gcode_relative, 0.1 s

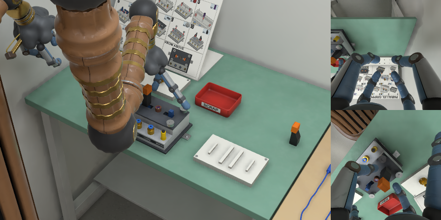R 518 54 107, 0 -1 -100, 99 14 0, 63, tips 0 -41 179, 145 0 159, 0 42 179, -146 0 158. L 380 304 221, 46 6 -88, -72 61 -33, 50, tips 0 35 179, 35 0 179, 0 -35 179, -34 0 179. Base. Camera -348 -800 1102, 56 50 -66, 67 -74 0

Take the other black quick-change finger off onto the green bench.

T1 G91 G1 X0.0 Y0.0 Z0.0 A0.0 B0.0 C0.0 S55.6
T1 M100 (thumb) 0.0 2.6 0.0
T1 M100 (middle) 0.0 -2.5 0.0
T2 G91 G1 X0.0 Y0.0 Z0.0 A0.0 B0.0 C0.0 S49.1
